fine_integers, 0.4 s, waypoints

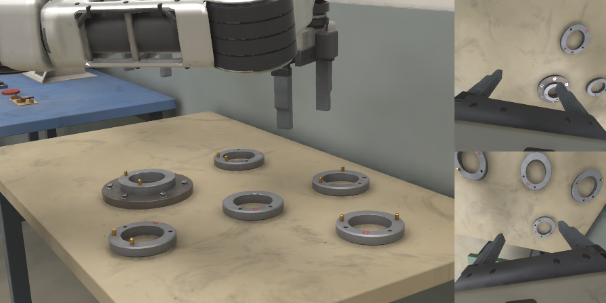R 434 -310 186, 0 0 -100, 94 34 0, 110. L 465 165 193, 0 0 -100, 9 -100 0, 110. Base. Camera -257 -1039 420, 58 77 -28, 79 -61 -4
43392,-31034,18574,-18069,-25661,-10,11000,46457,16497,19288,-31365,-1354,34,11000,0,0,0

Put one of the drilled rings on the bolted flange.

46460,-35384,15669,-23657,-20645,-44,11000,50090,16968,18525,-31382,-1835,-34,11000,2,0,0
